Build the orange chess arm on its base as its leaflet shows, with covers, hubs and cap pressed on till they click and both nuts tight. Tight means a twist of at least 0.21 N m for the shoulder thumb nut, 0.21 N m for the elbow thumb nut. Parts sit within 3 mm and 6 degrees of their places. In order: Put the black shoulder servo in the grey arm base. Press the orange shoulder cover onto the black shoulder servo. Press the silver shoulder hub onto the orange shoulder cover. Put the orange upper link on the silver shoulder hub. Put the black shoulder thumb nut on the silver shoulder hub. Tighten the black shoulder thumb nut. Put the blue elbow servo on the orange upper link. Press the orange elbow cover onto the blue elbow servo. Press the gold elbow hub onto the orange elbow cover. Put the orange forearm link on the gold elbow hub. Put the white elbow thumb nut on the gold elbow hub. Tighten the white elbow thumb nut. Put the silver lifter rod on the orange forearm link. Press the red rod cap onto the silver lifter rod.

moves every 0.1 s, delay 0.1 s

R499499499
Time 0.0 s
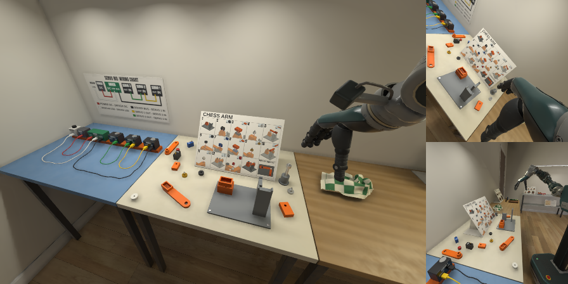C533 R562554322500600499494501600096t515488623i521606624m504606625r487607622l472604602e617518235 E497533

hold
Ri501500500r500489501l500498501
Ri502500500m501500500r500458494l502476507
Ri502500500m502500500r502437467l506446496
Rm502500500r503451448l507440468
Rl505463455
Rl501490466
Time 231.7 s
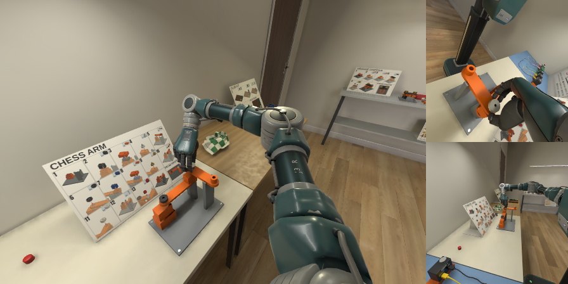C533 R480598366498600499492499400031t515524624i524570625m506570625r490540566l479540559e537546340 E456533

R501498499500461498500e470493501
hold
R502499499501496499500
hold
hold
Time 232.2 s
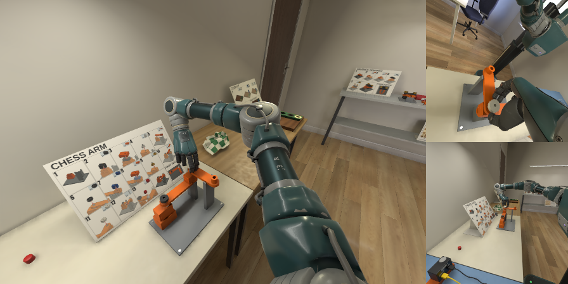C533 R480598366500600498536499407031t515524624i524570625m506570625r490540566l479540559e530544340 E456533

R500499498501502500500t500501500m500499500
R500499498501504500500t500505500i500496500m500495500
R501499499500505500500
R501500499500505500500t500505500i500496500m500495500
R501500498500509500500t500499500i500495500m501500500
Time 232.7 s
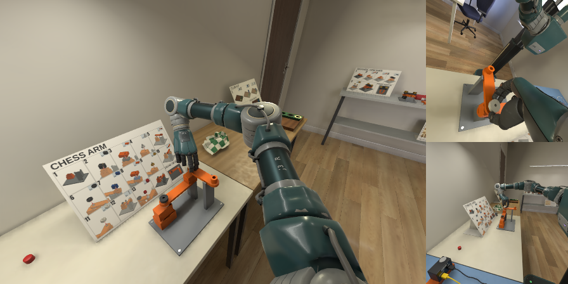C533 R480598366500600499532499405026t515526625i524567625m506567626r490540566l479540559e531544340 E456533

R500500498500516500500t501505499i499499500m500497499
R500500499501532500500t502512497i499497499m500495498r500500497l500500498e518501499
R501500499501547500500i499498499
R501499498500554500500i499496499m500495498r500500497l501500497e543503494
R501499499500556501500t502511497m500494497r500500497
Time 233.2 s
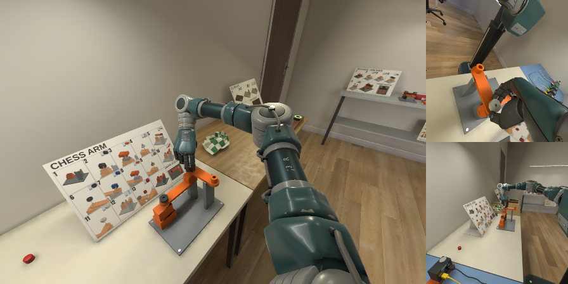C533 R481598366500600500478500402023t514528624i524566625m506566625r490540563l479540557e545545339 E456533

R500499499500557501500t502512496i499494498m500493497l501501498
R500499498500557501500t502513496r500500497l500500498e551505483
R500499498501556500500t502513497l500500498
R500499498501555500500r500501497l500500498
R500499498501552501500l500501498
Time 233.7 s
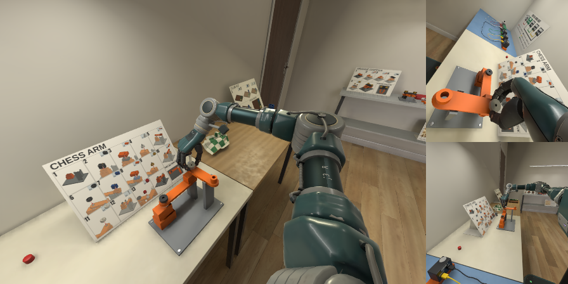C533 R480599366501600499405501467022t514529624i524566625m506566625r490540560l479540554e569548330 E456533

R500499499501548501500
R500499499501545501500t503513497r500501498l500501498
R499499498501543500500
R499499498500543500500
R499499499500545500500r500501499
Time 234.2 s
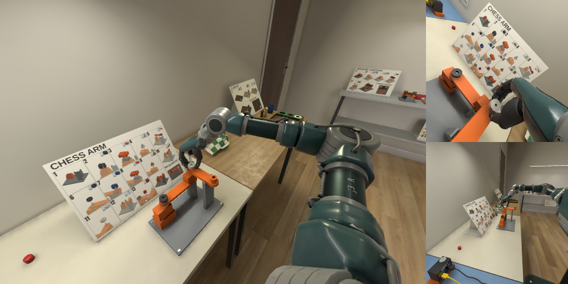C533 R480599367501600499409501542022t515529624i524566625m506566625r490542557l478541551e577551325 E456533

R500499499501546500500
R499499499501549500500
R499499499500553500500
R499499499500555500500
R500499499501556499500
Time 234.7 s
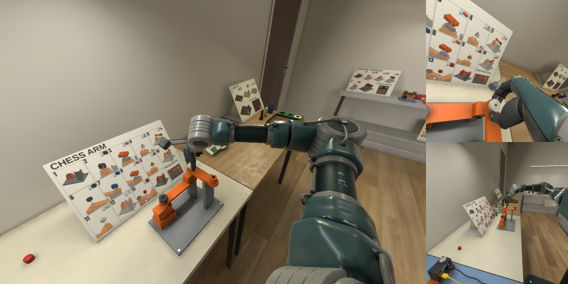C533 R480599367500600498473501596022t515528624i524566625m506566625r490543556l478541551e569547330 E456533

R500499499500556499500e449482517
R500499499500557499500
R500499499500557499500e452488510
R500500498500556499500e454488506
R501499498499556499500e458484502
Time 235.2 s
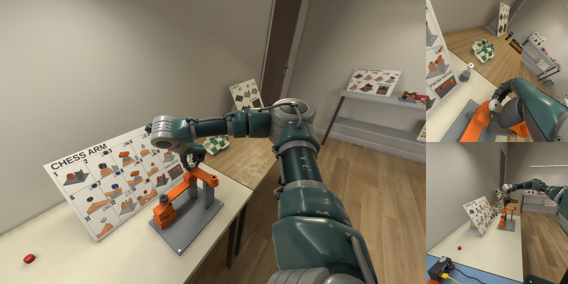C533 R481599367499600500567501574022t515528624i524566625m506565625r490543556l478541551e545540338 E456533

R501499499499557499500e461485500
R500499499499545499500
R500499498500523499500
R501499498
hold
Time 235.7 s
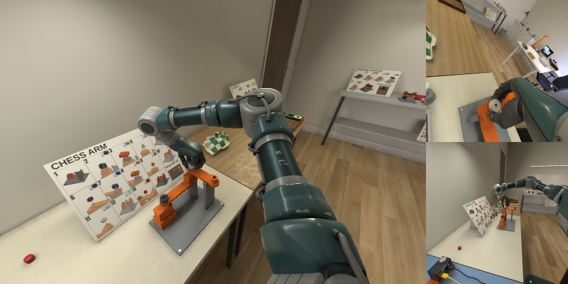C533 R481599366500600500600500503022t514528624i524566625m506566625r490543556l478541551e530535338 E456533

hold
R500499499499498500500t501507498i500498499m500497499
R501499499499493500500t500499500i500499500m500499500
R501499499500476501500i500501500m500501500e511494498
R501499498500458501500t500499500i500502500m500502500
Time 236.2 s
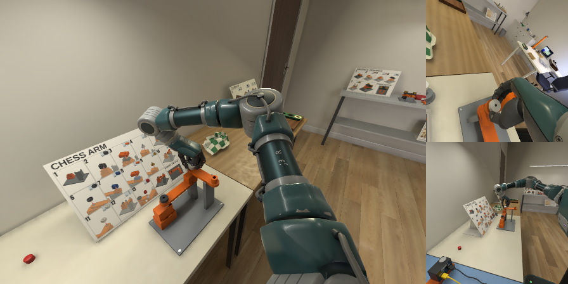C533 R481599366500600499600500507024t514527624i524566625m506566625r490543556l478541551e530535338 E456533

R500499498500448500500t500499500i500503500m500503500
R500499498500446500500t499498500i500503500m500503500e536500495
R500499498501446500500i500501500m500502500
R500499498501446500500i500499500
R500500498500446500500i500499500e552523490
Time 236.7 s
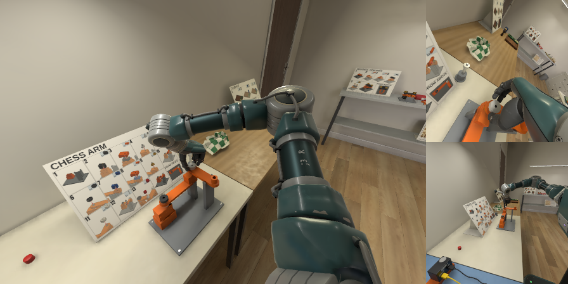C533 R481599366500600499550501586031t514524625i524569625m506570625r490543556l478541551e552535335 E456533

R500499499500446500500t500499500r500499502l500499501
R500499499500447501500i500501500r500498503l501498502
R500499499500447501500r500498506l501498505
R500499499500449501500t501500500i500502501r500500504
R500499499500452501500r500500503
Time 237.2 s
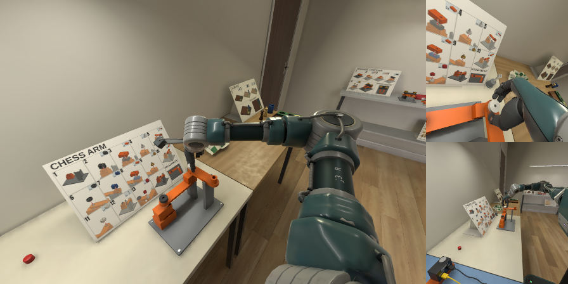C533 R480599367501600499466502594031t514523625i524569625m506570625r490540559l479539553e571546329 E456533

R500499499500454501500m500501500r500500502l500500502
R500499500500456501500r500500502
R499499500500457501500r500500502l500500502
R499499500499457501500r500500502l500500502
R499499499499455501500r500500502
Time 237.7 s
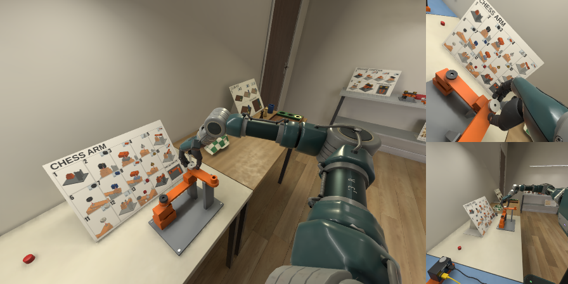C533 R480599367501600500405501531033t515523625i524570626m506571625r490541564l479539558e576551326 E456533

R500499499500452501500l500500502
R500500499500449501500
R499499499500447500500
R498499498500446500500
R499499498500445500500
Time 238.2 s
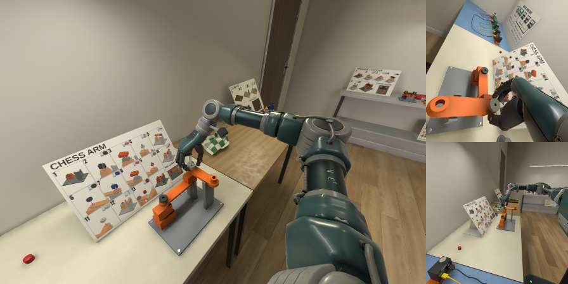C533 R480599367500600500412500453033t515523625i524570626m506571625r490541566l478539560e564549333 E456533

R500500498500447500500e450496515
R500499498500464499500
R500499498500484499500
hold
hold
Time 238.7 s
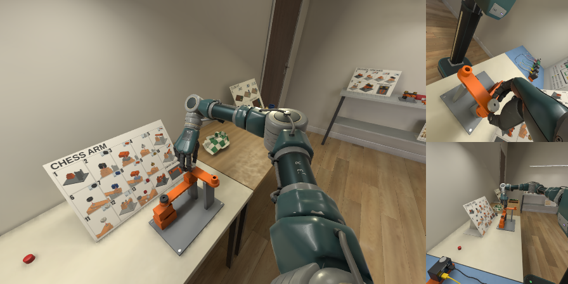C533 R480598366499600499466499406033t515523625i524570626m506571625r490541566l478539560e546547339 E456533

hold
hold
R500500498500502499500t500505500i500494500m500496500
R501500498500504499500t500506500m500495500
R501499498501505500500t500506500i500493500m500495500
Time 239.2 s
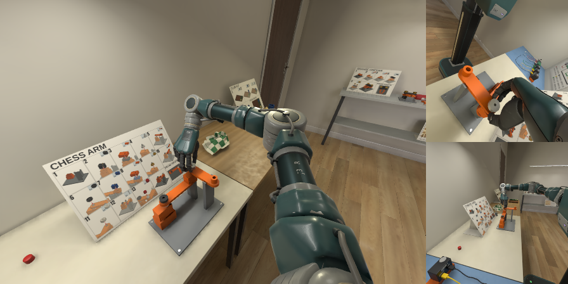C533 R480599366500600499465499406030t515524625i524569626m506570625r490541566l478539560e546547339 E456533

R501499498501505500500t500500499i500498499m500495500
R501500498500506500500t500503499i499496499m500499500
R500500499500509500500t502518495i498490497m500494497r500500499l501500498
R501499499500518500500t504530490i498485496m499489495r500500497
R501499499500527500500t505531489i498484495m499487495l501500497
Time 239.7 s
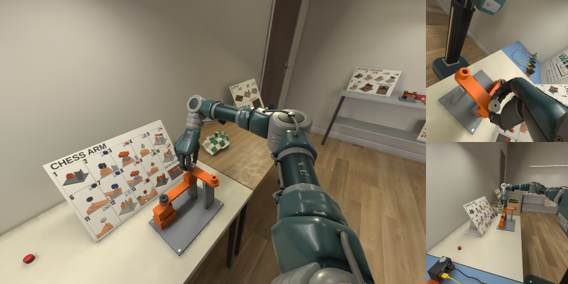C533 R480599366500600499454499411023t514527624i524565626m506565625r490541566l479539560e549548338 E456533

R501499499501532500500i497483495m499487495r500500497e530501490
R500499499501533500500t506531488i496482494m500486494r500500497l501500497
R500499499500532501500t506532487i496481493m500485493
R500499499500532501500t506532486r499500497l500500498
R500499499501532500500t505526491i498484495m499489496l500500498
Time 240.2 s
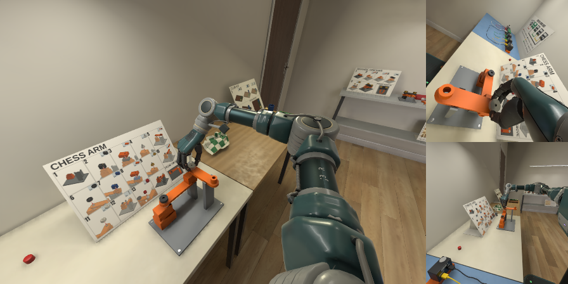C533 R480599367500600499412500452021t514529624i524565626m506565625r491540561l480539555e566550332 E456533

R500499498501532500500t504520494i498487496m500492497r500501497l500500498
R501499498500532500500t504519494i498488496m500492497r500501497l500501498
R501499499500533500500t504517495i497489497m500493497
R500499499500533500500t504517495r500501499l500501499
R500499498501532500500r500501499l500501499
